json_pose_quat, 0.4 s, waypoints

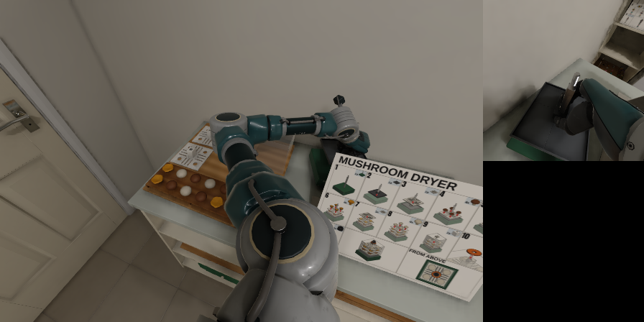R -84 -729 142, 12 -40 -91, -94 -33 2, 23, tips 15 28 124, 24 66 125, 6 66 125, -10 43 56, -22 42 51. Base. Head -68 45. Camera 82 -81 612, 26 -65 -71, -93 -37 0
{"arm": {"position": [-0.084, -0.729, 0.142], "rotation": [0.132, 0.798, -0.563, 0.166], "gripper": 0.023, "thumb": [0.015, 0.028, 0.124], "index": [0.024, 0.066, 0.125], "middle": [0.006, 0.066, 0.125], "ring": [-0.010, 0.043, 0.056], "little": [-0.022, 0.042, 0.051]}, "base": [0.000, 0.000, 0.000], "head": [-1.186, 0.785]}

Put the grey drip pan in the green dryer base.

{"arm": {"position": [-0.084, -0.731, 0.085], "rotation": [0.133, 0.799, -0.563, 0.166], "gripper": 0.008, "thumb": [0.016, 0.048, 0.118], "index": [0.023, 0.058, 0.122], "middle": [0.006, 0.056, 0.122], "little": [-0.021, 0.041, 0.052]}}
